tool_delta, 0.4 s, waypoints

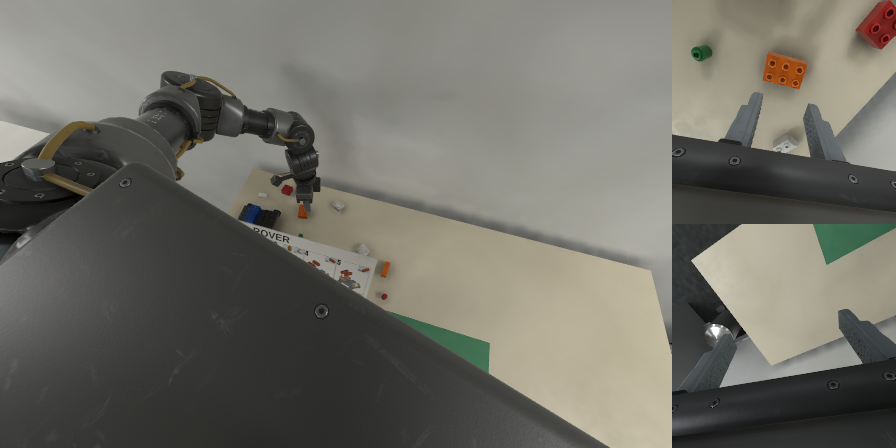R 568 283 -57, 0 100 0, -85 0 53, 110. L -92 762 493, 0 100 0, 5 0 100, 45. Base. Head 32 62. Camera 832, 0 88 47, 100 0 0

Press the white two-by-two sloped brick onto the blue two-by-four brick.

R500500500 L417519516499500411500 B500500500
